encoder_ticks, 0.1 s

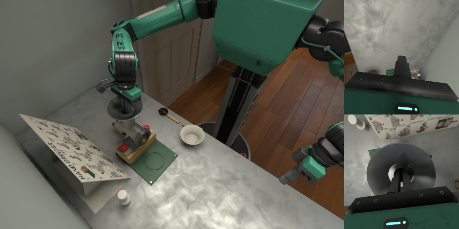R joints 63 43 -59 105 65 -100 53, 610 -229 276, 17 0 -99, 0 -100 0, 7. L joints 5 63 -3 130 65 -82 -53, 480 354 264, 40 -22 -89, 91 3 40, 0. Torso joints 820. Base. Camera 889 219 864, -50 -39 -77, -63 77 2
2760,2533,1378,3241,2785,911,2648,7,2104,2761,2013,3528,2792,1116,1445,0,820,0,0,2048

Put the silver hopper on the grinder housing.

2757,2535,1379,3242,2783,914,2648,12,2103,2762,2013,3528,2792,1117,1444,0,820,0,0,2048
